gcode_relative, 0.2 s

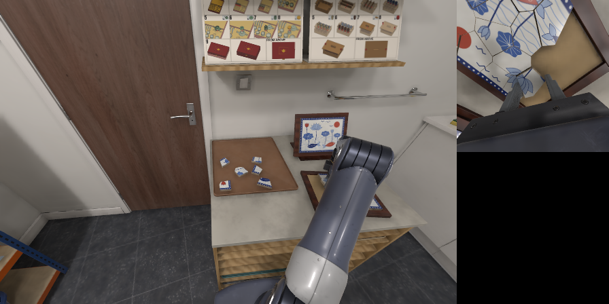R 519 -389 862, 0 0 -100, -81 59 0, 51. Base. Camera 27 144 1492, 77 -7 -63, -10 -100 0

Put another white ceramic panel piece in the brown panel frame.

G91 G1 X0.8 Y-0.5 Z0.0 A0.0 B0.0 C0.0 S40.5
